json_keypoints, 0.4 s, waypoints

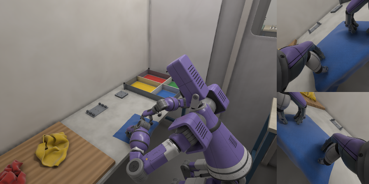R 483 -19 817, 6 3 -100, 93 36 7, 30, tips 15 24 125, 21 69 126, 4 70 125, -13 70 122. L 475 164 816, 6 -1 -100, -99 13 -6, 31, tips 16 -24 124, 21 -69 126, 4 -69 125, -12 -70 122. Base. Camera -108 857 1760, 52 -68 -52, -80 -59 -2
{"right": {"points": [475.8, -21.8, 936.8, 459.6, -27.8, 815.4, 506.3, -9.5, 818.7], "thumb": [14.9, 24.1, 124.7], "index": [21.0, 69.1, 125.5], "middle": [4.3, 69.7, 124.8], "ring": [-12.7, 69.7, 121.6]}, "left": {"points": [467.9, 164.6, 936.2, 450.3, 167.3, 814.9, 500.4, 160.5, 818.0], "thumb": [15.6, -23.6, 124.3], "index": [21.0, -69.1, 125.7], "middle": [4.0, -69.4, 125.1], "ring": [-12.3, -69.5, 121.6]}, "base": [0.0, 0.0, 0.000]}

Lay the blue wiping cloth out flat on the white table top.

{"right": {"points": [461.5, -29.8, 932.9, 443.3, -36.7, 811.4, 493.3, -17.2, 814.8], "thumb": [14.6, 20.5, 125.3], "index": [21.0, 69.5, 125.0], "middle": [4.3, 69.3, 124.6], "ring": [-12.7, 69.6, 121.6]}, "left": {"points": [453.7, 158.7, 933.3, 434.1, 161.6, 812.0, 487.2, 154.4, 815.1], "thumb": [15.6, -20.6, 125.3], "index": [20.9, -69.3, 125.7], "middle": [3.9, -69.3, 125.2], "ring": [-12.4, -69.5, 121.6]}}
